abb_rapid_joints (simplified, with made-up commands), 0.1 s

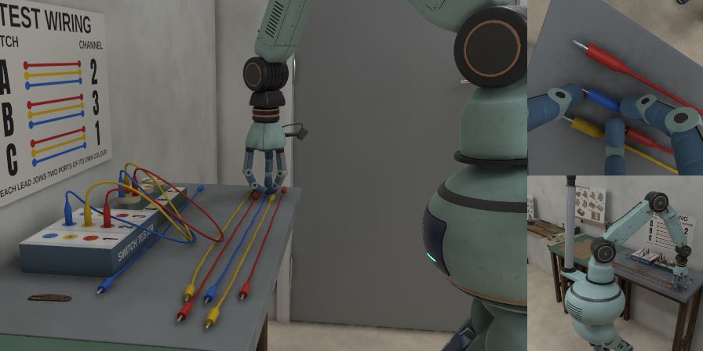R joints 34 39 107 5 27 -129, 378 -288 20, 0 -4 -100, 0 100 -4, 29, tips 0 -40 147, 12 7 147, -12 7 147. Torso joints 278. Base. Camera 224 885 308, 13 -97 -22, -99 -14 0
MoveAbsJ [34.4,39.1,106.5,5.4,26.7,-128.8], v10, fine, tool0;
g_MoveTo 29.0;
Set_thumb [0.0,-39.6,146.6];
Set_index [12.0,7.0,146.6];
Set_middle [-12.1,6.9,147.1];
Set_torso [277.8];
Set_base [0.0,0.0,0.0];

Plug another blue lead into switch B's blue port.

MoveAbsJ [34.4,39.6,106.6,5.5,26.1,-129.0], v40, fine, tool0;
g_MoveTo 28.4;
Set_thumb [0.0,-39.7,146.5];
Set_index [12.6,6.9,146.6];
Set_middle [-12.0,6.7,147.1];
Set_base [0.1,0.0,0.0];
